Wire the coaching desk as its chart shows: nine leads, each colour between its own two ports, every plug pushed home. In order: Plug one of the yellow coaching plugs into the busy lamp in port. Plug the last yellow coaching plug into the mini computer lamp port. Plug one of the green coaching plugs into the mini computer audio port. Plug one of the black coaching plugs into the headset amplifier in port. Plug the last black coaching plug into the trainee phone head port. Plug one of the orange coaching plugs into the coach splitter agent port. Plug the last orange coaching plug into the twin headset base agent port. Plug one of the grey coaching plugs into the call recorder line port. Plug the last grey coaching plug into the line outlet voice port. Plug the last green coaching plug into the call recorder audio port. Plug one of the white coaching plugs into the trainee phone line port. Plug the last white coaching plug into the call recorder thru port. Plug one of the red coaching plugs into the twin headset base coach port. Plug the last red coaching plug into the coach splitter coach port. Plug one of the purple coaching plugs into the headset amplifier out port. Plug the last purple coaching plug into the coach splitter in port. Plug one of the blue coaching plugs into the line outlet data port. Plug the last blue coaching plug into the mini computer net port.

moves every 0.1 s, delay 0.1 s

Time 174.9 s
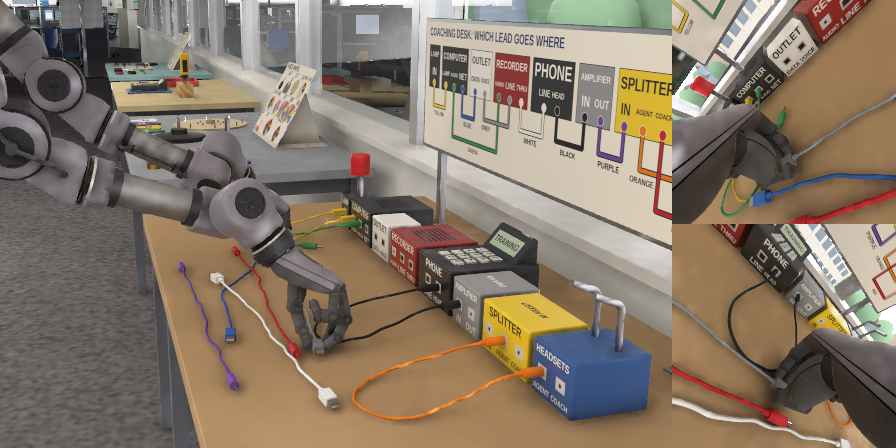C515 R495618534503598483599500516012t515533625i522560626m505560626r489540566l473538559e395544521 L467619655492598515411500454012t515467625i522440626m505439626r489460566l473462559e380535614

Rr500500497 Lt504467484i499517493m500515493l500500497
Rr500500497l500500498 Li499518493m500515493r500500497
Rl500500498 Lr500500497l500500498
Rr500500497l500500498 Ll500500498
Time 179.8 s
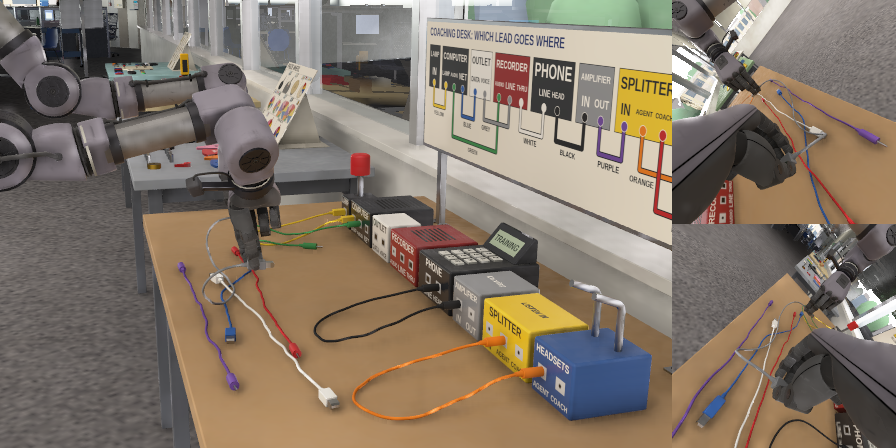C515 R471595559514599503478500598010t514535624i522560625m505560626r488542556l472539551e395546520 L457595631515599501488501599010t515465624i522440625m505440625r488457555l472460551e379538623

B544521514
B552525517
B556527519
B557527519
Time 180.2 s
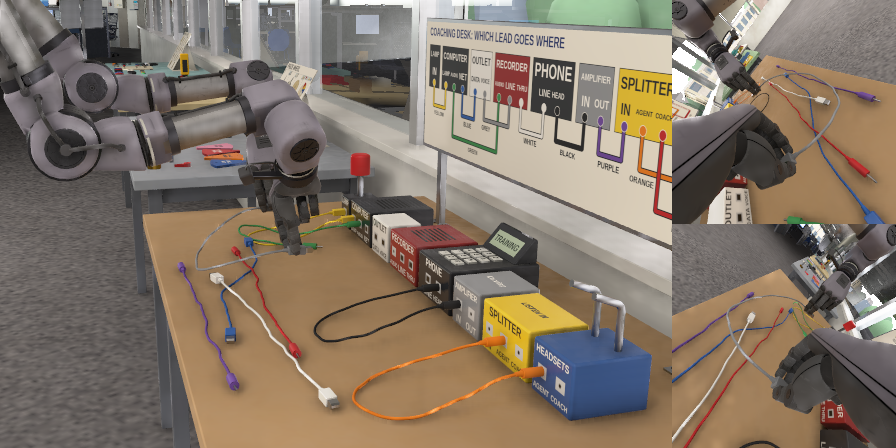C515 R486595578514599504474500597010t514535624i522560625m505560626r488542556l472539551e409546533 L468595650515599502484500599010t515465624i522440625m505440625r488457555l472460551e389538636

B556527519
B553526518
B546522516
B538518513
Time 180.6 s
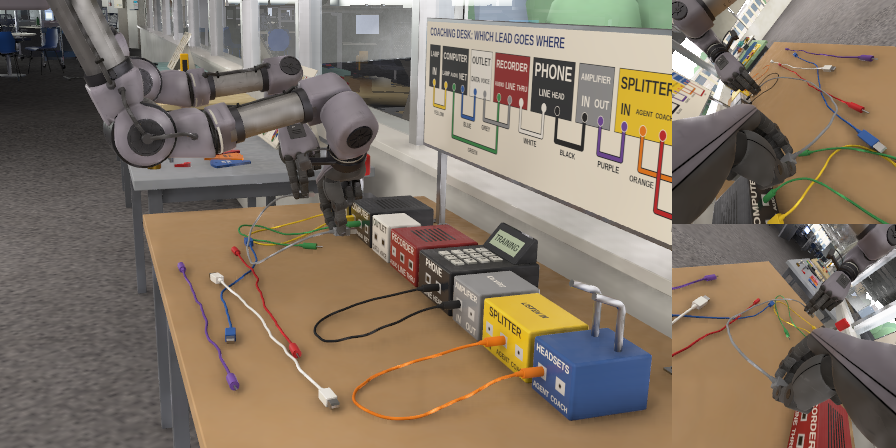C515 R503595605514599505469500595010t514535624i522560625m505560626r488542556l472539551e429546555 L482595676515599503479500598010t515465624i522440625m505440625r488457555l472460551e403538657

B527512509
B515507505
hold
hold
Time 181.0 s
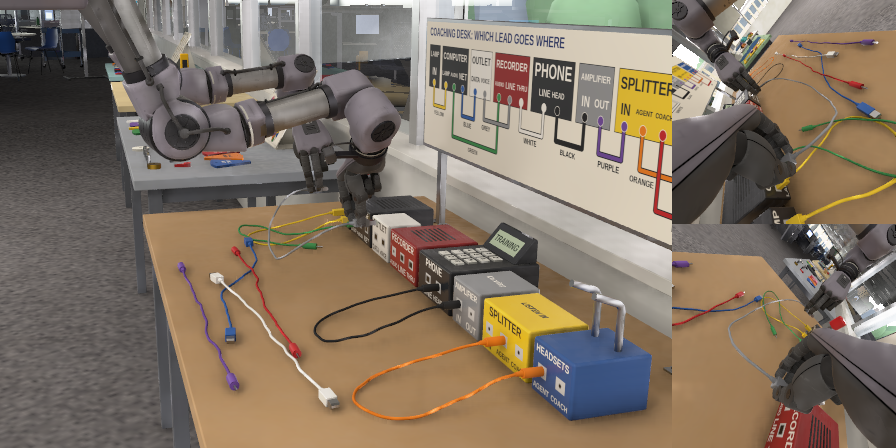C515 R511595617514599505466500594010t514535624i522560625m505560626r488542556l472539551e439546568 L487595687515599503477500597010t515465624i522440625m505440625r488457555l472460551e410538668

hold
hold
hold
hold
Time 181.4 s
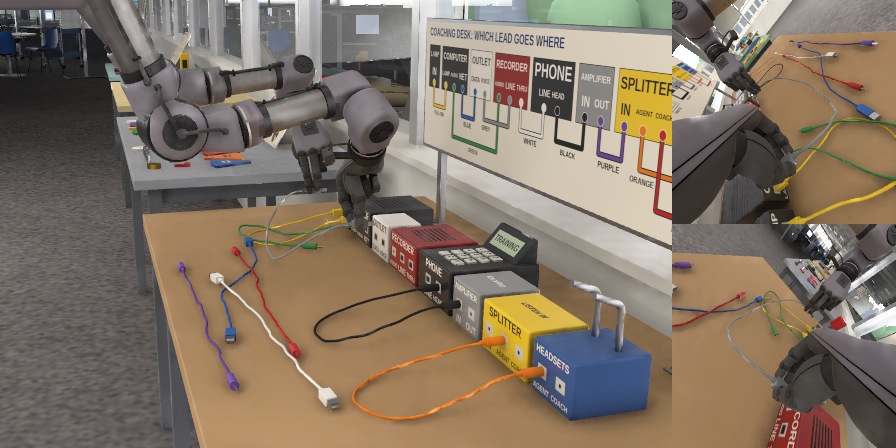C515 R510595616514599505467500594010t514535624i522560625m505560626r488542556l472539551e439546567 L487595686515599503477500597010t515465624i522440625m505440625r488457555l472460551e410538668

hold
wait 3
R501503499
R502508498
R504516496500501499500
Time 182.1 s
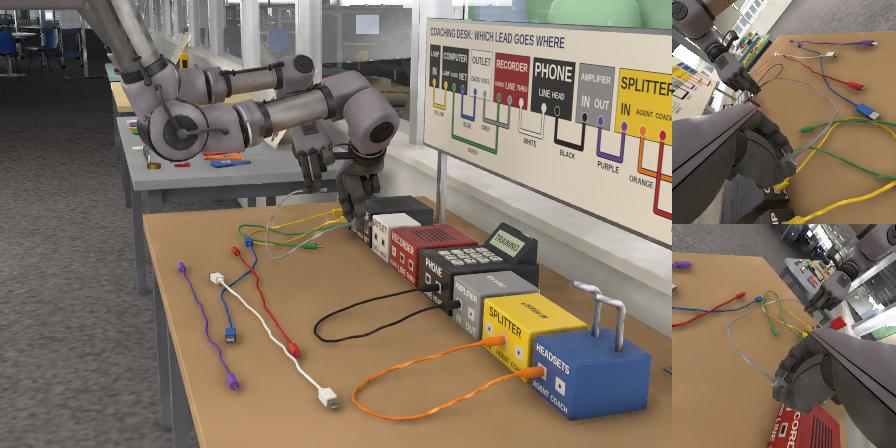C515 R510595616514599505467500594010t514535624i522560625m505560626r488542556l472539551e439546567 L487595686515599503477500597010t515465624i522440625m505440625r488457555l472460551e410538668

R506522495
R510527494501501499500
R515528495501501499500
R518521497
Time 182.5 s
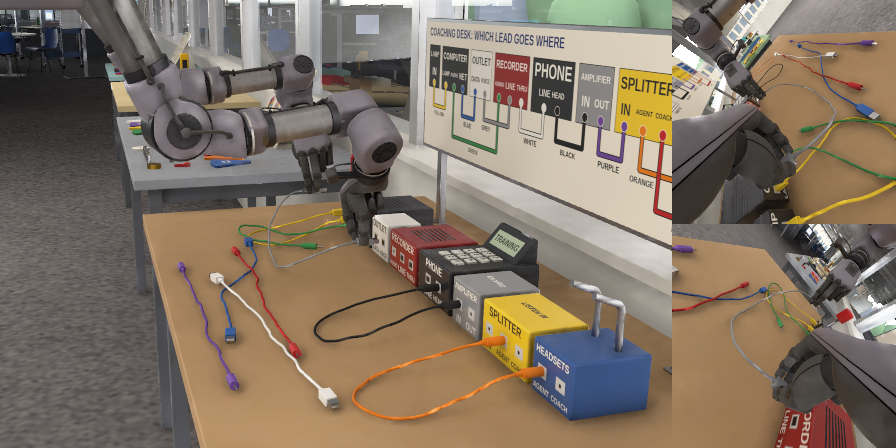C515 R513604614515599505468500595010t514535624i522560625m505560626r488542556l472539551e441546566 L487595686515599503477500597010t515465624i522440625m505440625r488457555l472460551e410538668

R517512501500501500500
R514506503
R510503503
R507501502
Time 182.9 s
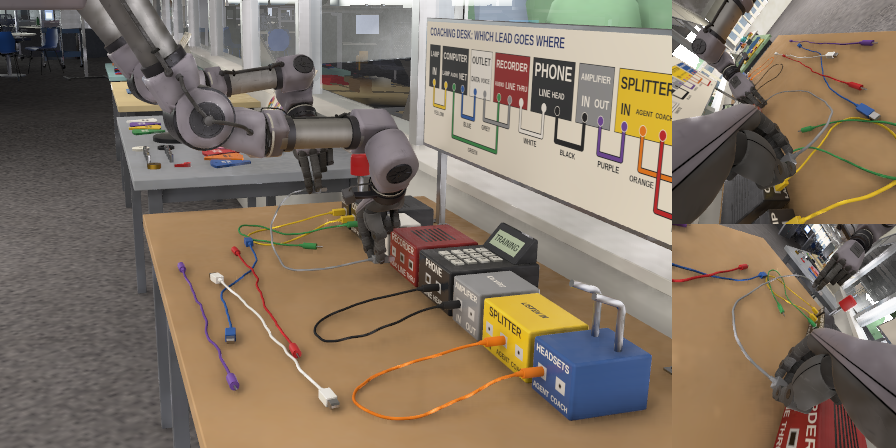C515 R520611614515599505469500595010t514535624i522560625m505560626r488542556l472539551e450542567 L487595686515599503477500597010t515465624i522440625m505440625r488457555l472460551e410538668

R506500502
R504500501
R504500501
R504500501
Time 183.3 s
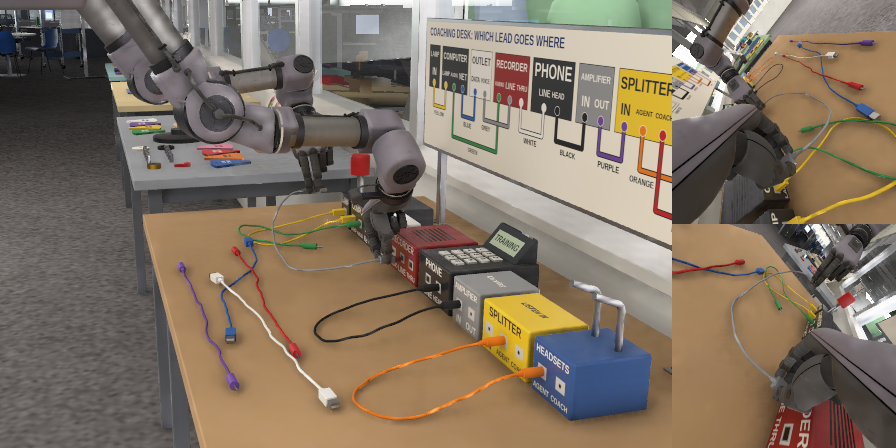C515 R522611615515599505469500595010t514535624i522560625m505560626r488542556l472539551e453540568 L487595686515599503477500597010t515465624i522440625m505440625r488457555l472460551e410538668

R505499501500499500500
R504500501
R505500501
hold
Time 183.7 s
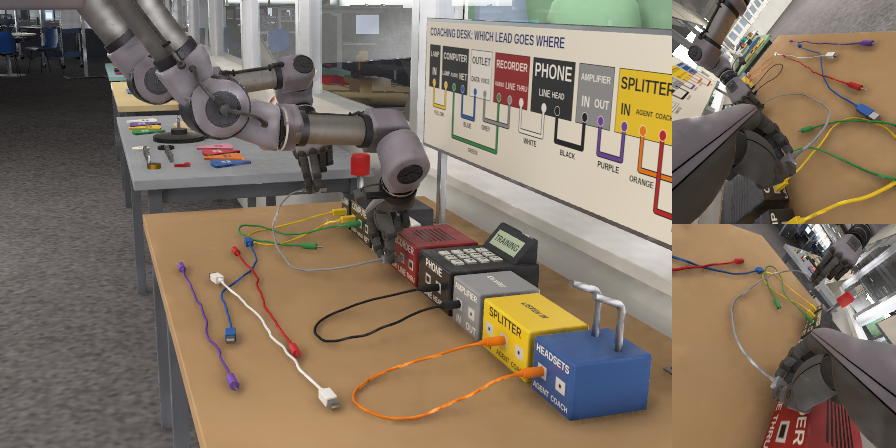C515 R524611615515599505468500595010t514535624i522560625m505560626r488542556l472539551e455538569 L487595686515599503477500597010t515465624i522440625m505440625r488457555l472460551e410538668

hold
hold
R505499501500499499500
R508499502500497499500
R510499502500496500500
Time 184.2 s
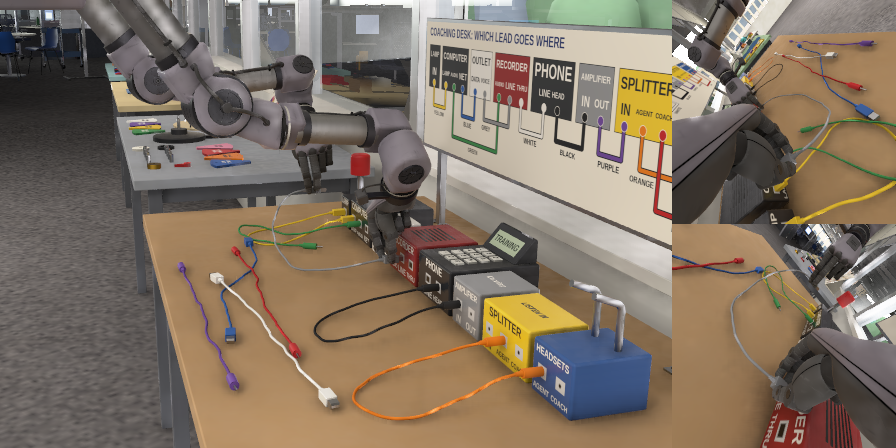C515 R525611615515599505467500595010t515535624i522560625m505560626r488542556l472539551e456538569 L486595686515599503477500597010t515465624i522440625m505440625r488457555l472460551e410538668

R511498502500496500500
R512498502500496499500
R512498502500497498500
R511498502
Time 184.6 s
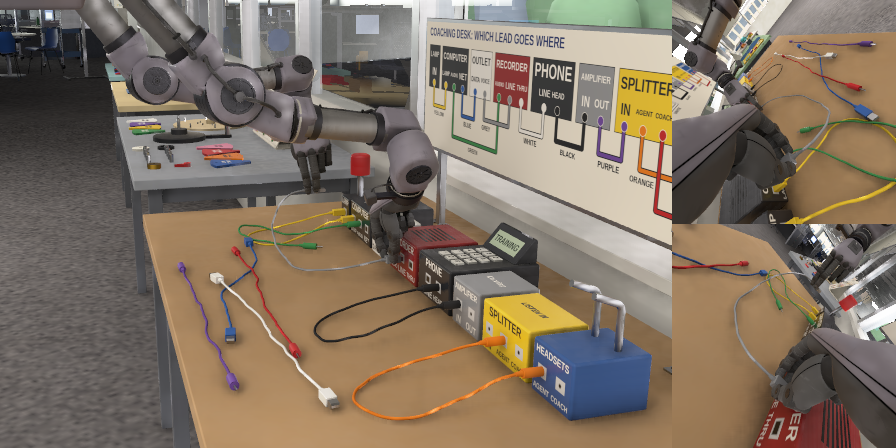C515 R526611616514599506461499592009t517536624i522561625m505560625r488542556l472539551e461533571 L486595686515599503477500597010t515465624i522440625m505440625r488457555l472460551e410538668

R508498502500499499500
hold
R508498502500501499500
R504499501500505499500
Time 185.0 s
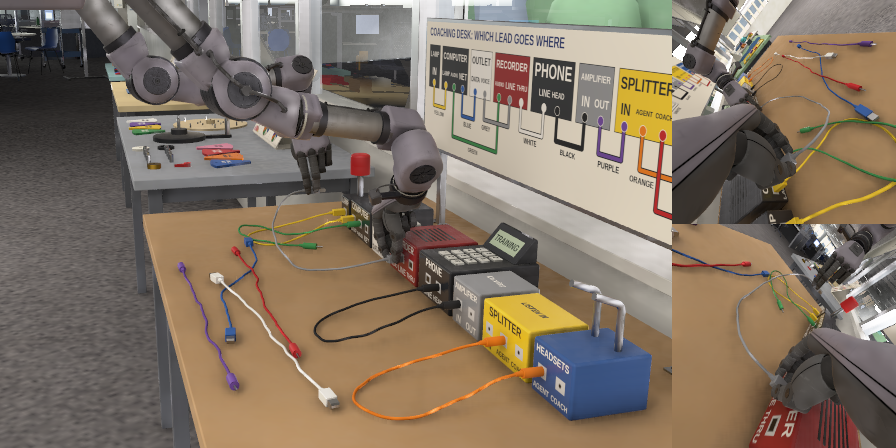C515 R527611616514599507459499591009t517536624i522562625m505560625r488542556l472539551e463532572 L486595686515599503477500597010t515465624i522440625m505440625r488457555l472460551e410538668

R500500500500507499500t501525490i499486495m500487494r500501500l500501500
R500500500500505499500t501509497i500495498m500495498 Lt505470486i498520491m500515493
Rt501500500i500501500m500499500r500499500l500499500
Rt501500500m500501500r500499500l500499500
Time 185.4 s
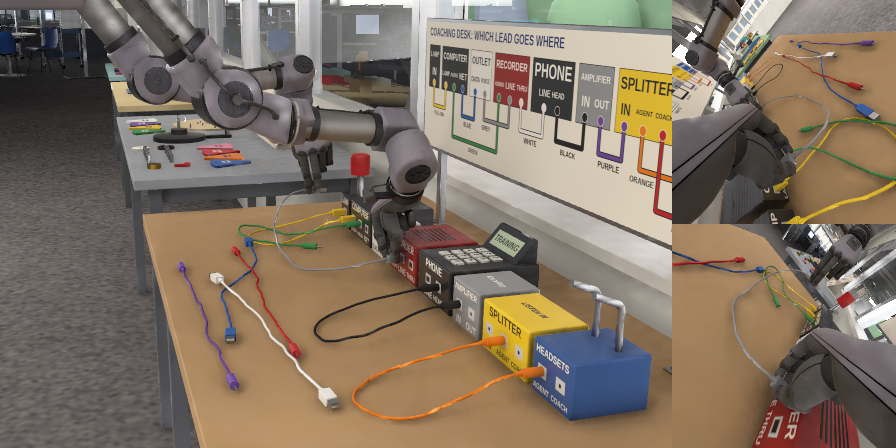C515 R526611616515599506465500594010t516535624i522561625m505560626r488543556l472540551e459535570 L487595686515599503477500597010t515465624i522440625m505440625r488457555l472460551e410538668

Rt501500500i500501500
Rt500500499i500501500m500501499
Rt500498499i500503500m500502499
Rt500493500i501506500m500506500r500499503l500499502
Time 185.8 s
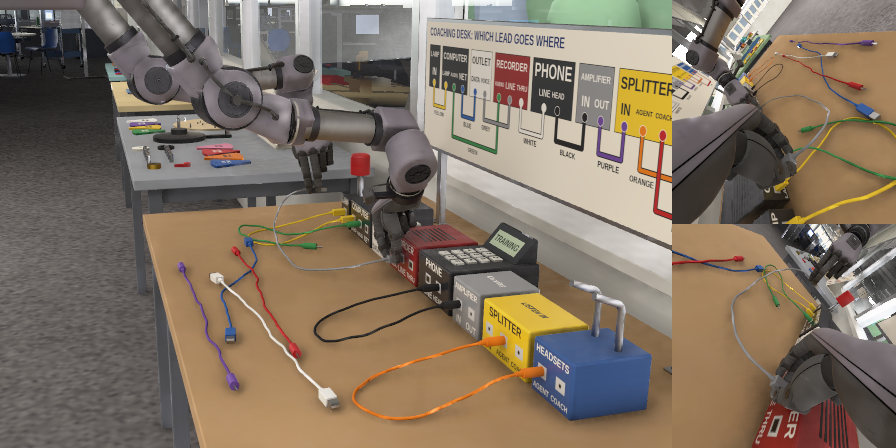C515 R527611616515599506466500594015t517533624i522564625m505563625r488542556l472539551e459535570 L487595686515599503477500597010t516465624i522440625m505440625r488457555l472460551e410538668

Rt499492500m500505500r500499507l500499504
Rt499495501i500502500m500503500r500499507l500499506
Ri500499500r500499506l500500506
Rt499500500r500500506l500500504
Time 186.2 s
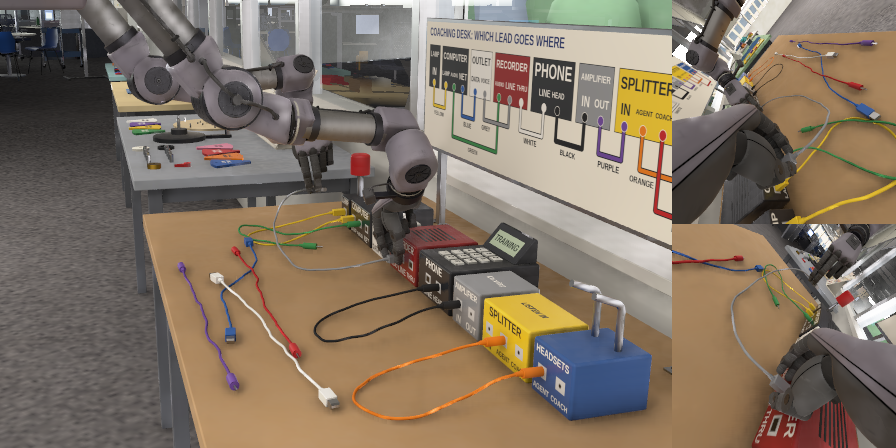C515 R527611616515599506466500594027t516526624i522569625m505567625r489540562l473538556e459535570 L487595686515599503477500597010t516465624i522440625m505440625r488457555l472460551e410538668

Rr500500506l500500503
Rr500501506
hold
R499500500t500498500i500502500m500502500r500500502
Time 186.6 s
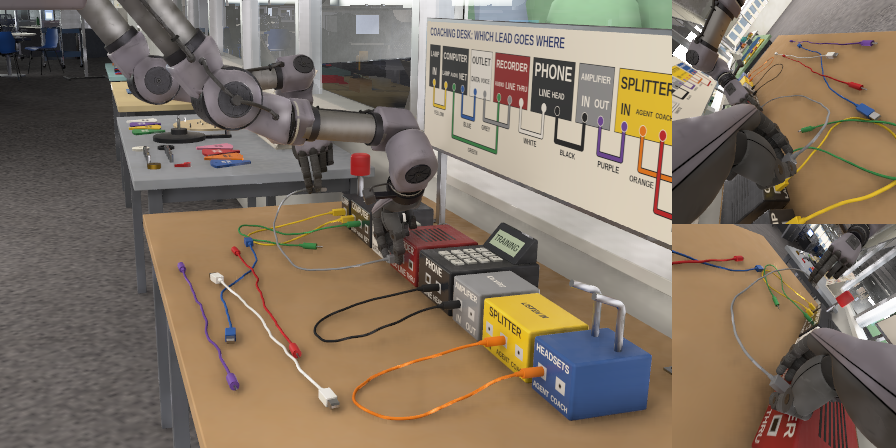C515 R527611616515599506466500594026t515526624i522567625m505567625r489540570l473538559e459535570 L487595686515599503477500597010t516465624i522440625m505440625r488457555l472460551e410538668

R497497500r500500502 L499500500
R494493499r500500501 L498500499500499500500
R488486496r500500497 L494500498500496500500
R483481493r500500495 L489500496500493500500
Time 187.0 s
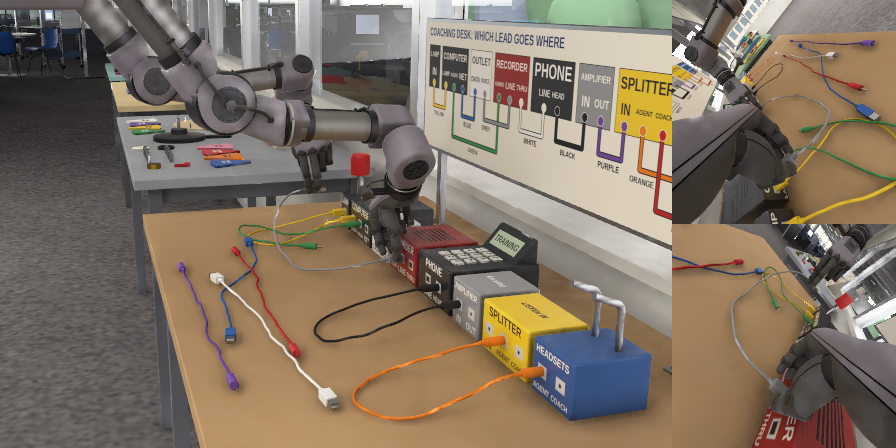C515 R525609615515599506466500594029t515525624i522569625m505569625r489540571l473538560e457537570 L486595686515599503475500597010t516465624i522440625m505440625r488457555l472460551e409538668

R479480490 L482501495500490500500
R479482490 L479501493500488501500
R484486491 L482501494500489501500t503469486m500514493
R489490493 L487500496500491500500
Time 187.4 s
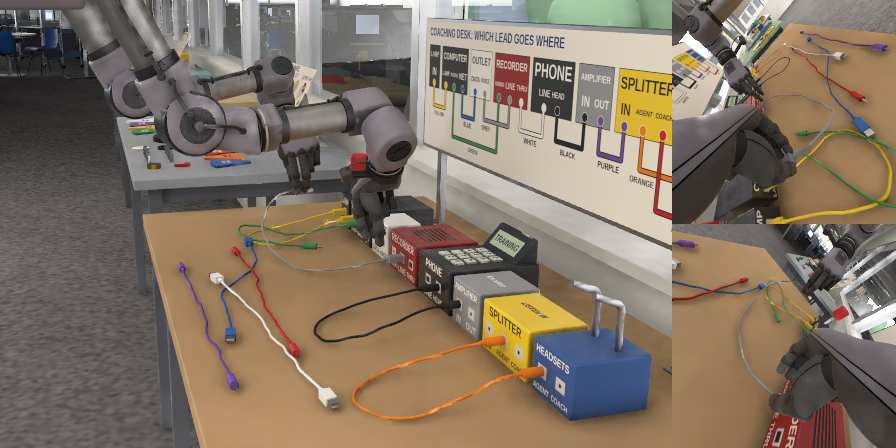C515 R516600611515599506466500594029t515525624i522569625m505569625r489540566l473538560e444545564 L478595684513599506460500591010t516465624i522440625m505440625r488457555l472460551e398545662

R494494496 L492500498500494499500
R496497499 L495500499500497500500
hold
hold
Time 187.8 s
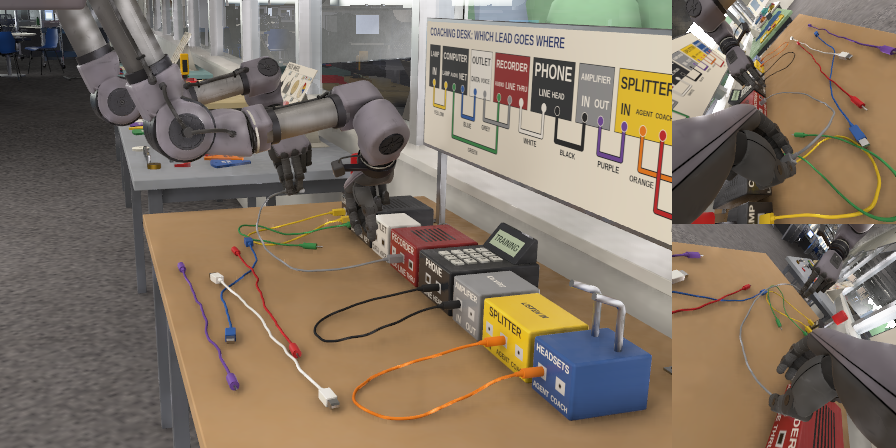C515 R514598610515599506466500594029t515525624i522569625m505569625r489540566l473538560e442546562 L475595683513599507454500589010t515465624i522440625m505440625r488457555l472460551e394547660

hold
B500496495
B502485481
B504470463
L503500495 B505457448
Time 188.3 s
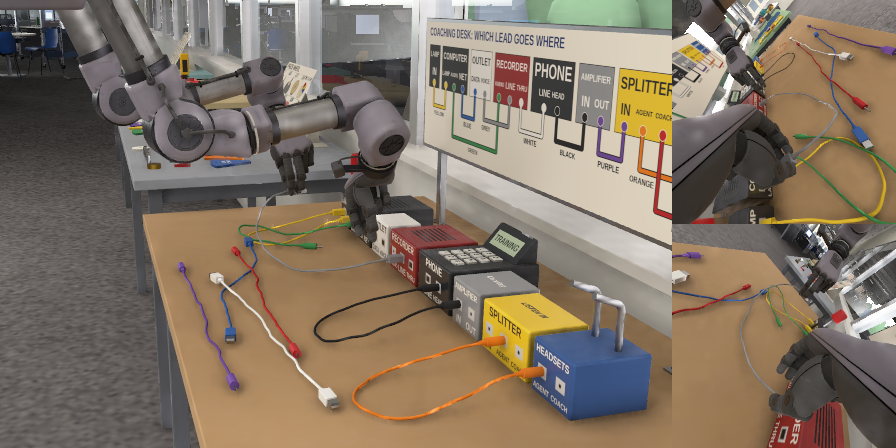C515 R515599606515599506468499595029t515525624i522569625m505569625r489540566l473538560e443546559 L478595680513599507456500590010t515465624i522440625m505440625r488457555l472460551e396547658

B505451441
B505454444
B504462453
B503476470
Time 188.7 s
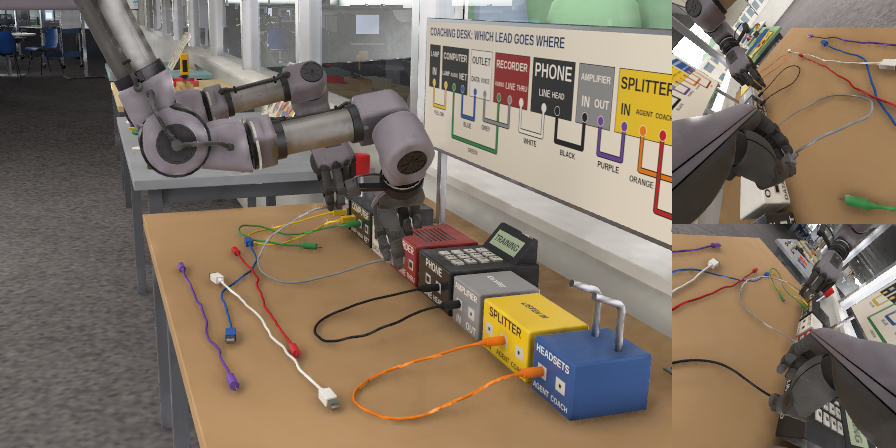C515 R525598565516599503484500599029t515525624i522569625m505569625r489540566l473538560e445546532 L500595644514599504471500596010t515465624i522440625m505440625r488457555l472460551e416547637

hold
hold
hold
hold
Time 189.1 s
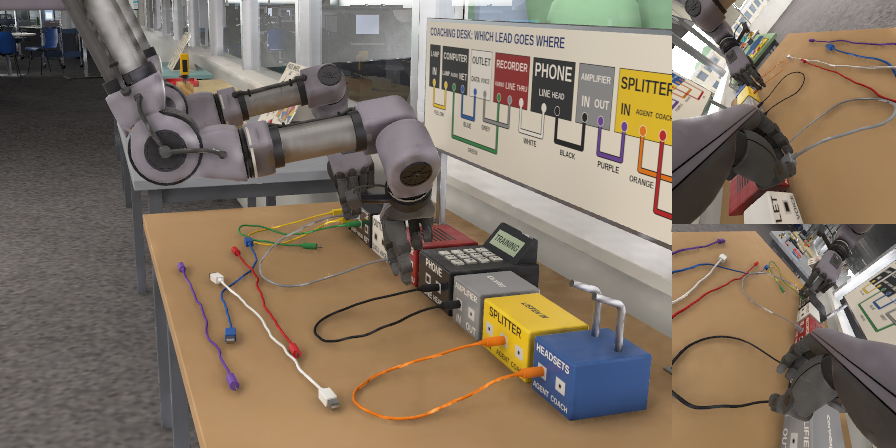C515 R526598553516599502489500599029t515525624i522569625m505569625r489540566l473538560e445546523 L506595633514599504477500597010t515465624i522440625m505440625r488457555l472460551e421547630

hold
hold
hold
hold
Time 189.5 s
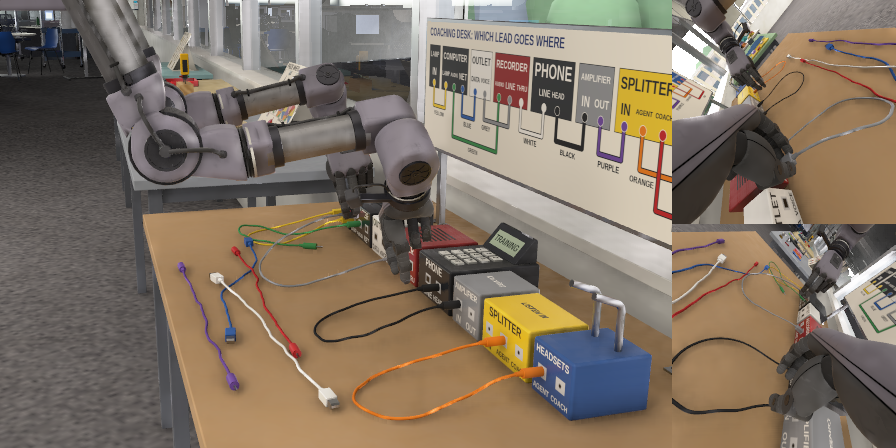C515 R526598553516599502489500599029t515525624i522569625m505569625r489540566l473538560e445546524 L506595633514599503476500597010t515465624i522440625m505440625r488457555l472460551e421547630

hold
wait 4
L499500501
hold
hold
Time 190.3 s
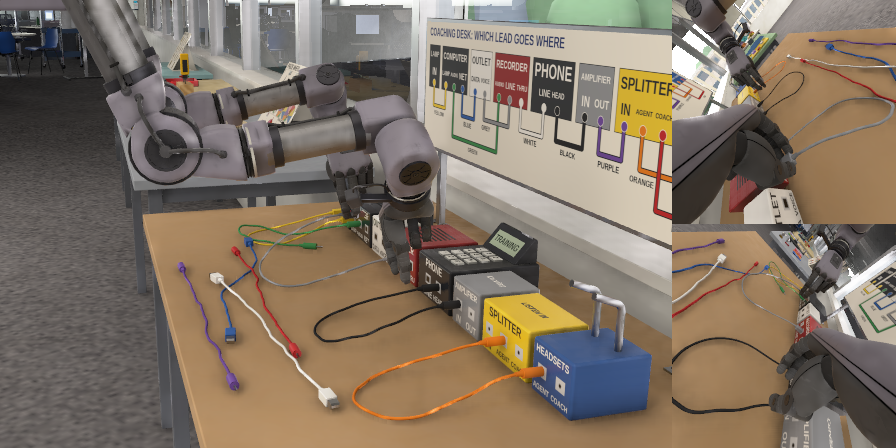C515 R526598553516599502489500599029t515525624i522569625m505569625r489540566l473538560e445546524 L506595633514599503476500597010t515465624i522440625m505440625r488457555l472460551e421547630

hold
L500503501
L500508502
L501516504500499499500
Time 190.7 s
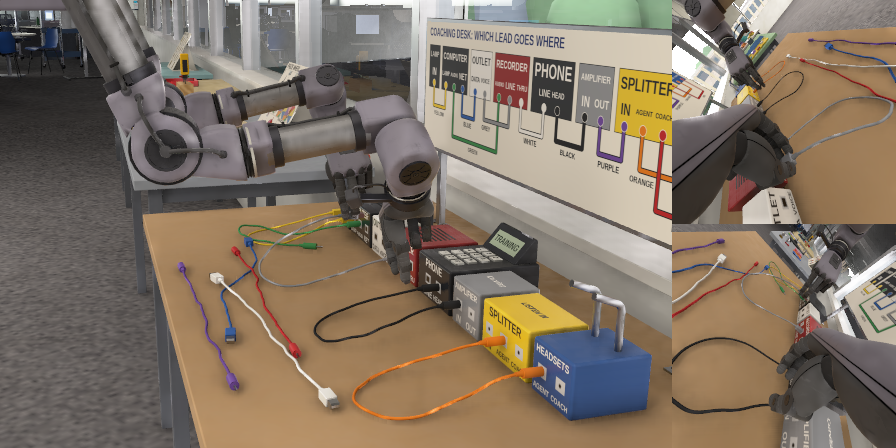C515 R526598553516599502489500599029t515525624i522569625m505569625r489540566l473538560e445546524 L505597634514599503476500597010t515465624i522440625m505440625r488457555l472460551e421547631

L502523505500499498500
L504527508501499498500
L508527511501498499500
L512520510
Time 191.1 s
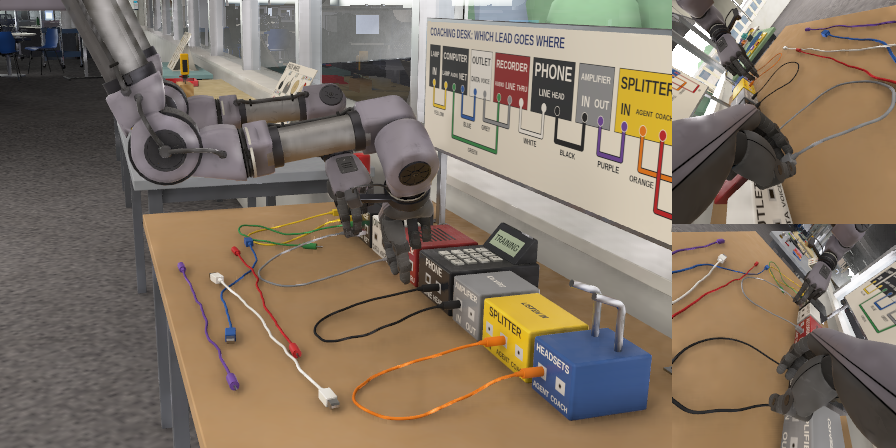C515 R526598553516599502489500599029t515525624i522569625m505569625r489540566l473538560e445546524 L507606636516599504475500597010t515465624i522440625m505440625r488457555l472460551e421547633

L514512508
L513506505500500500500
L510503503
L507501502
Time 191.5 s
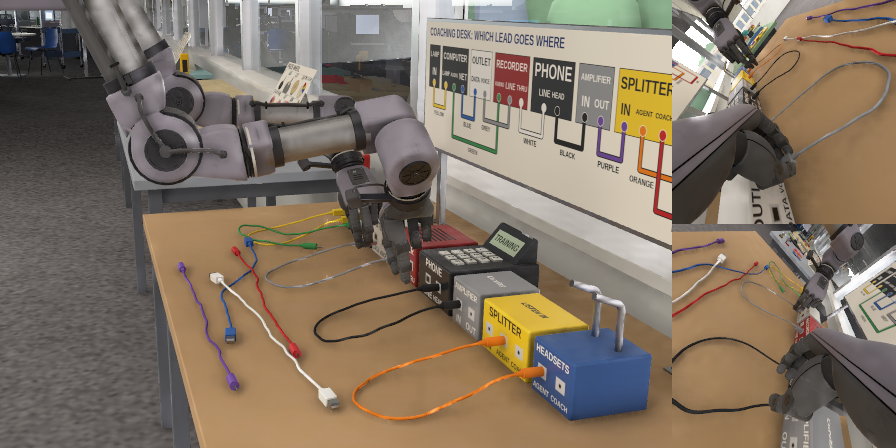C515 R526598553516599502489500599029t515525624i522569625m505569625r489540566l473538560e445546524 L512611639516599504474500597010t515465624i522440625m505440625r488457555l472460551e428544636

L505500501
L505499501
L504500501
L504500501
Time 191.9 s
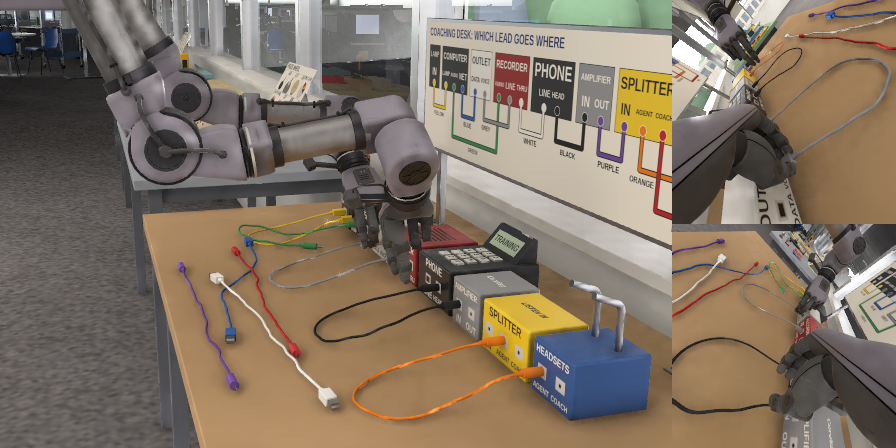C515 R526598553516599502489500599029t515525624i522569625m505569625r489540566l473538560e445546524 L515611640516599504474500597010t515465624i522440625m505440625r488457555l472460551e431542637

L504500502500501500500
L505499502
L504499501
L504499501
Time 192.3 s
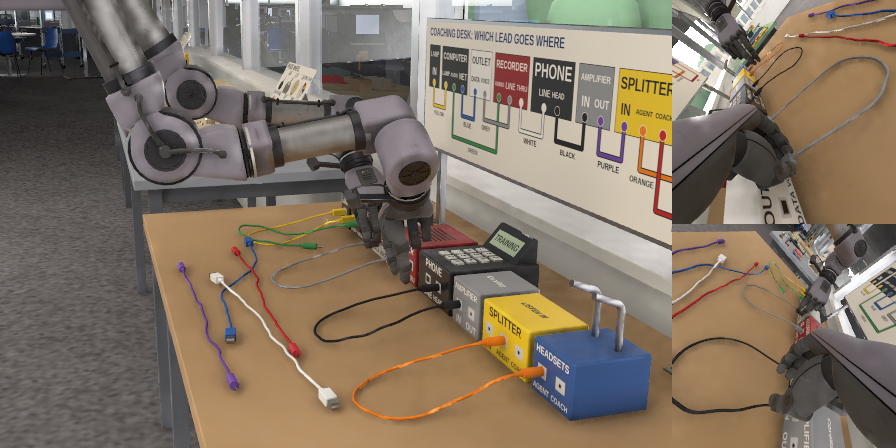C515 R526598553516599502489500599029t515525624i522569625m505569625r489540566l473538560e445546524 L516611641515599504475500597010t515465624i522440625m505440625r488457555l472460551e434540637

hold
L503499501
hold
L503499501
L505499502500501499500
L508499503500503499500
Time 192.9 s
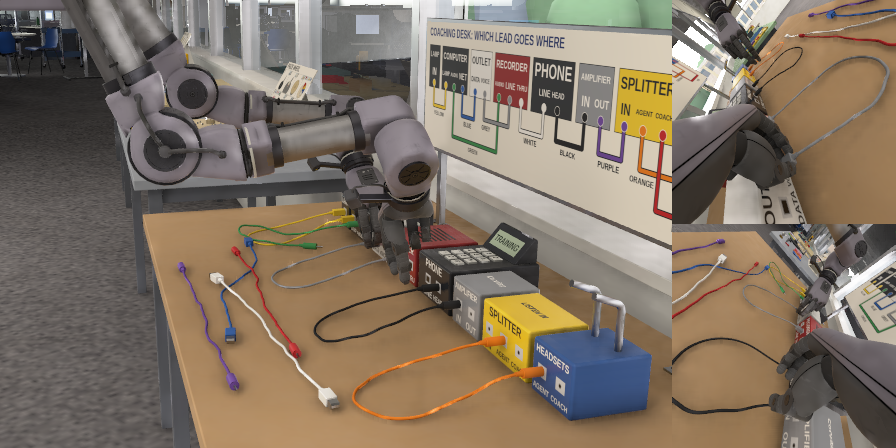C515 R526598553516599502489500599029t515525624i522569625m505569625r489540566l473538560e445546524 L516611641515599504475500597010t515465624i522440625m505440625r488457555l472460551e434540638

L510498504500504500500
L510498504501504500500
L511497504501503499500
L511497504500503498500
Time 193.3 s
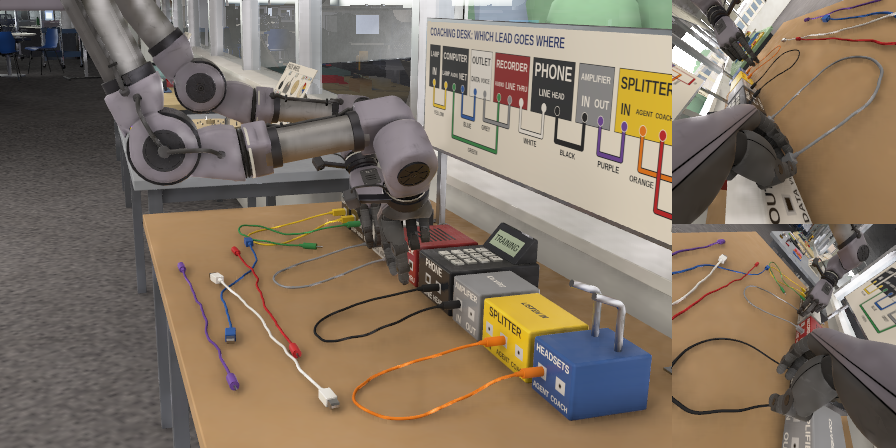C515 R525599553516599502489500599029t515525624i522569625m505569625r489540566l473538560e445546524 L518612641515599503480500598010t516465624i522440625m505440624r488457555l472460551e439537639

L511497504
L509497504501501499500t503467484i499517493
L508497503
L507498503501499499500
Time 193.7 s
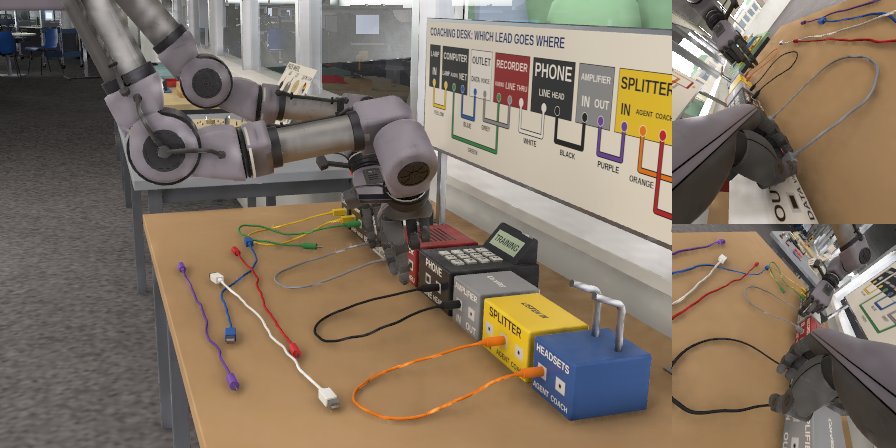C515 R525599553516599502489500599029t515525624i522569625m505569625r489540566l473538560e445546524 L519611641515599502484500599009t517464624i522439625m505441624r488457555l472460551e441535639

L504499502501496499500t501469485i498519493
L500499500500493499500t500476490i499515495m500511495
L500499500500494499500t500492498i500505499m500504499
Lt501500500i500499500m500500499
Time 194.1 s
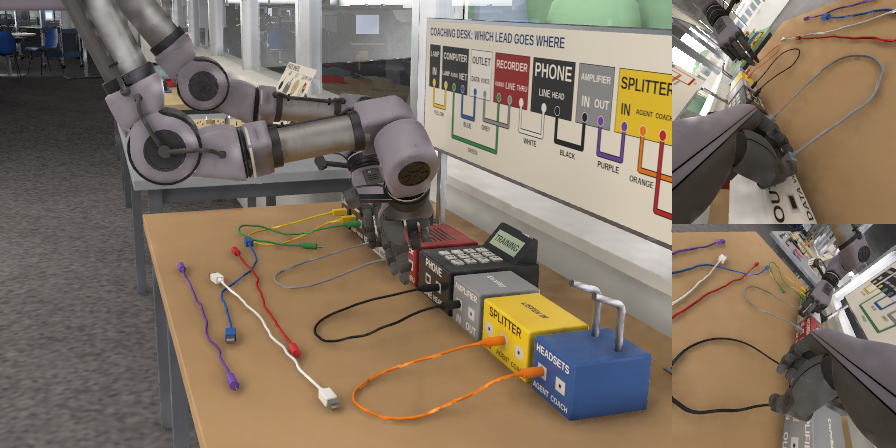C515 R526598553516599502489500599029t515525624i522569625m505569625r489540566l473538560e445546524 L519611641516599503479500598010t517464624i522439626m505440625r488457555l472460551e438537639

Lt502500500m500500499
Lt501500499i500499499m500500499
Li500499500m500499500
Lt500502500i500497500m500498500
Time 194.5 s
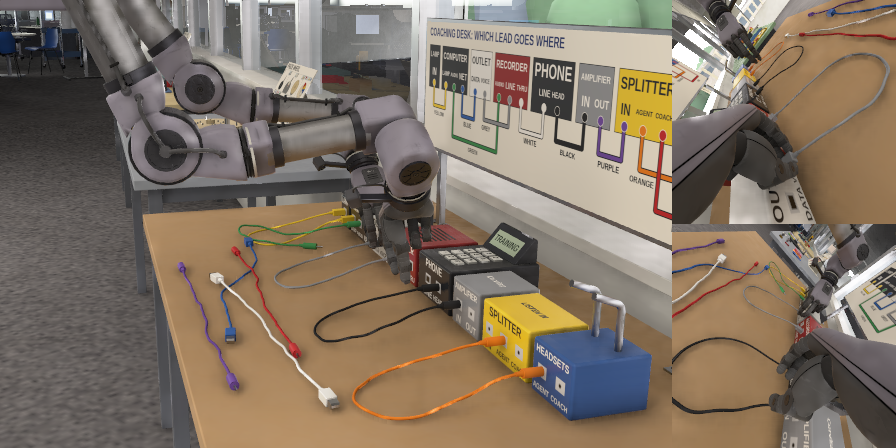C515 R526598553516599502489500599029t515525624i522569625m505569625r489540566l473538560e445546524 L519611641516599504477500597014t518467624i522437625m505438624r488457555l472460551e437538638

Lt499507500i501494500m500494500r500501503l500501502
Lt498508500i500496500m500494500r500501505l501502505
L499501500t498505500i500499500m500496501r500500507l501502506
Lm500500501r500501506l500502506
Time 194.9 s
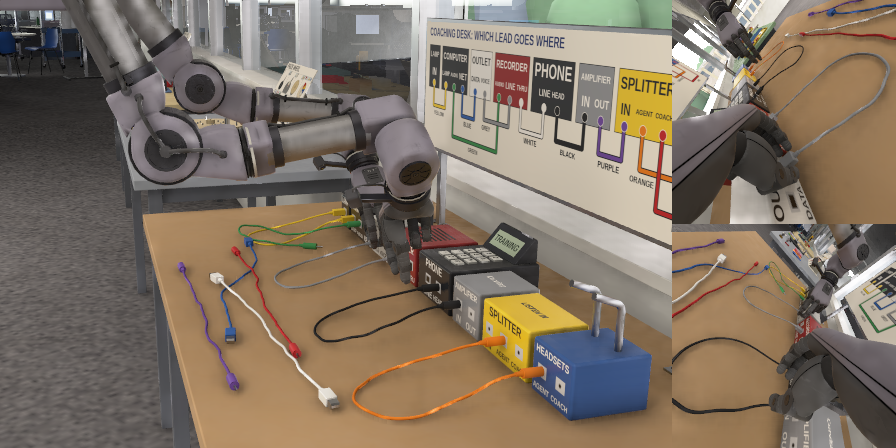C515 R526598553516599502489500599029t515525624i522569625m505569625r489540566l473538560e445546524 L519611641516599504476500597026t517473624i522432626m505432625r488458559l473461554e437538638

Lt499500500r500501505l500501504
Lr500500503
Lr500500503l500500501
Lr500501503l500500501
L500499499t499502500i500498500m500498500
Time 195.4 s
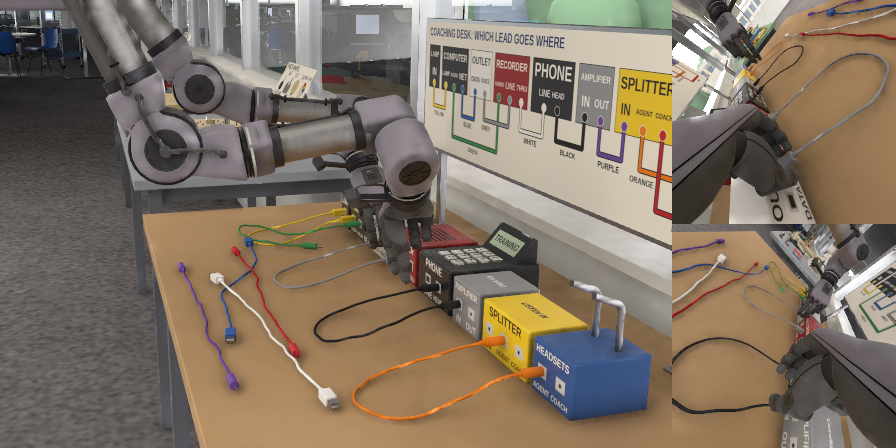C515 R526598553516599502489500599029t515525624i522569625m505569625r489540566l473538560e445546524 L519611642516599504476500597025t516474624i522433626m505433625r489459565l473463559e437538638

R500499498 L497496498r500501502
R500499496500501499500 L493491498
R500497491499502497500 L484485499501502501500r500500499
R500495486498502495500 L474481503501506502500
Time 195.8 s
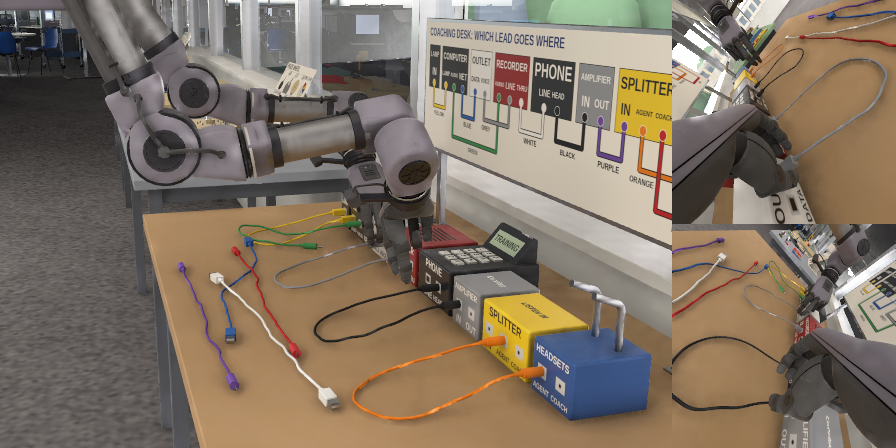C515 R526598552517599502490500599029t515525624i522569625m505569625r489540566l473538560e445546523 L517609641516599504477500597029t515475624i522431626m505431626r489460568l473463560e435540638

R500494481497502493500 L465483512502511504500
R500494479497503492500 L461488520503515505500
R501493478497503492500 L463493525504518506500
R501493477497503492500 L467498527503518507500
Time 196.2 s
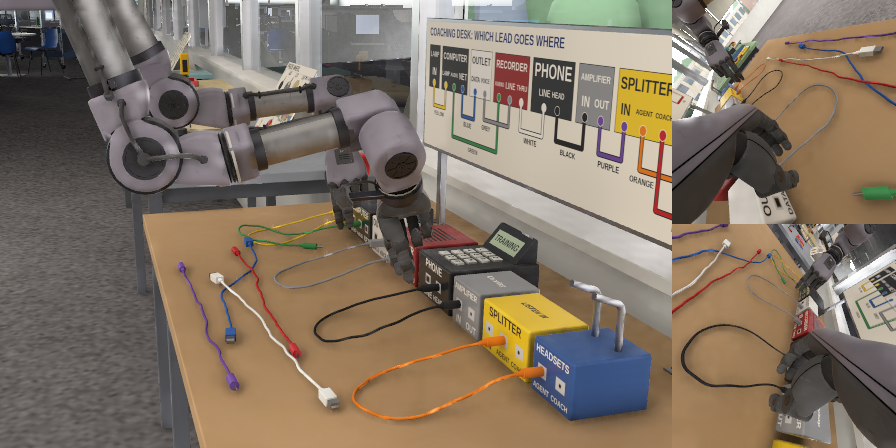C515 R527595543527596497494505600029t515525624i522569625m505569625r489540566l473538560e440548518 L501602647512599505494495600029t515475624i522431626m505431626r489460566l473463560e425545640

R502492475497503491500 L475502527501518507500
R501492475497502491500 L480504526500517507500
R501494479497501493500 L487505520499513506500
R501496484498501495500 L491506515499509504500
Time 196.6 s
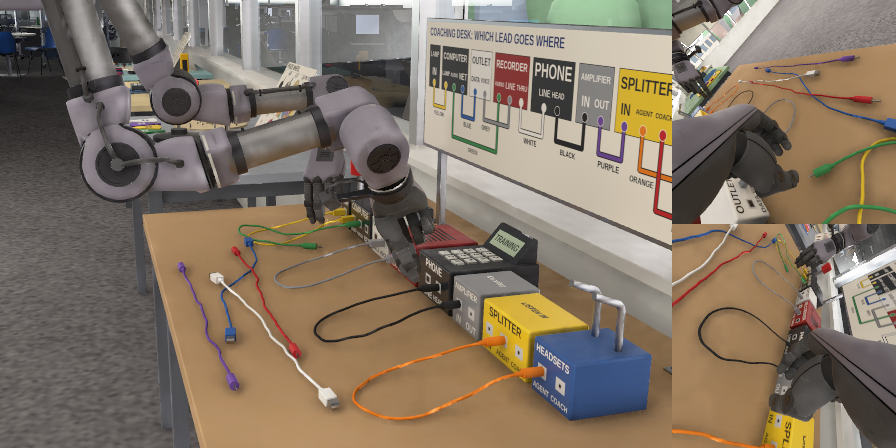C515 R528592533539592492498510600029t515525624i522569625m505569625r489540566l473538560e434549510 L491603657504600505520494598029t515475624i522431626m505431626r489460566l473463560e425543647

R501498490499501496500 L495504510499506502500
R500498495 L496503505
R500499498499500499500 L499501502500501501500
R500500499
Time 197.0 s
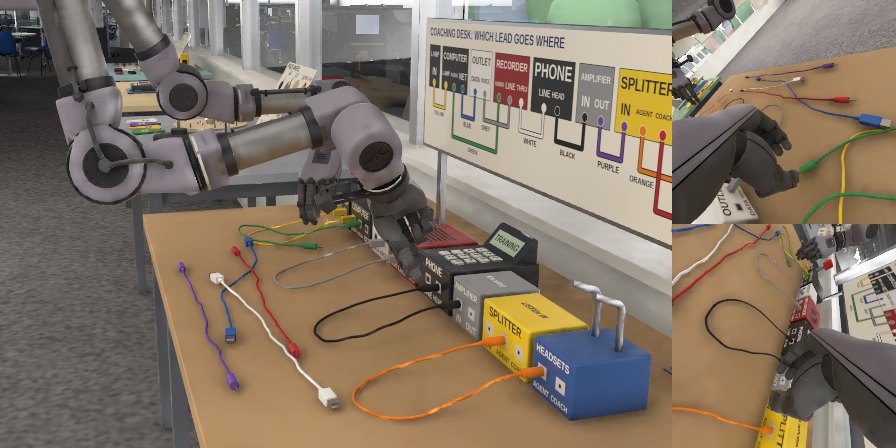C515 R528590529543590490500511599029t515525624i522569625m505569625r489540566l473538560e431549505 L488605661502600503527496596029t515475624i522431626m505431626r489460566l473463560e427541650

hold
hold
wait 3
L499504500t500497500i500504500m500504500
L497509500500501500500t500495500i500505500m500505500
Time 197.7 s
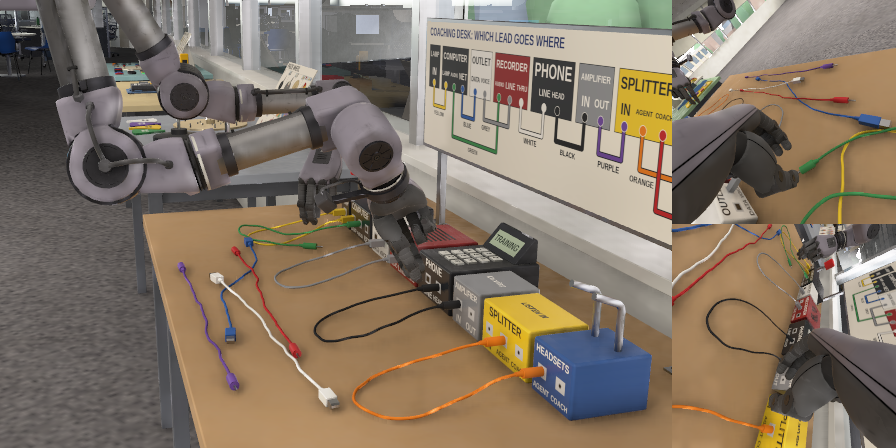C515 R528591529543590489500512599029t515525624i522569625m505569625r489540566l473538560e431549505 L489605661501600503527496596029t515475624i522431626m505431626r489460566l473463560e428541649

L496516500
L495521500i500503499m500502499
L496520500t501492498i500505498m500505498r500499498l500500498
L498517500t500501500i500500499m500501500r500499500l500499500
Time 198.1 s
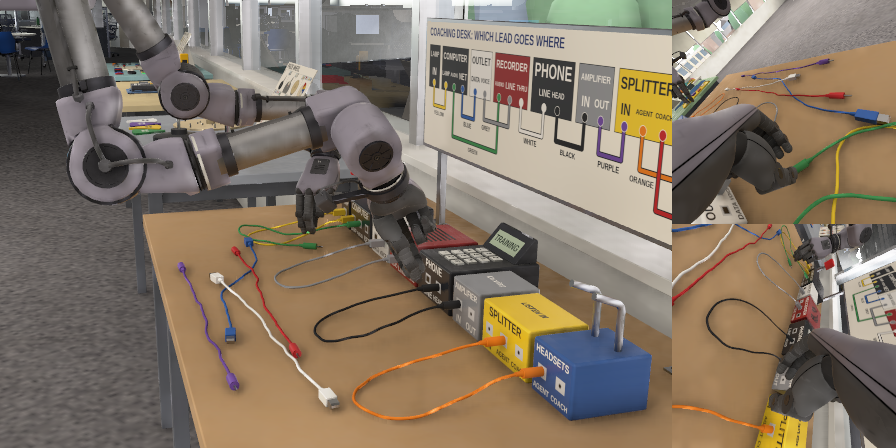C515 R528591529543590489500512599029t515525624i522569625m505569625r489540566l473538560e431549505 L487611661501600503528497596020t515471624i522436625m505436625r489460566l473463560e428541649

L499515501t500497499i500501500m500502500r500500499l500500499
L499513501t500503501i500497501m500498501r500500501l500500501
L499509500
L500507500
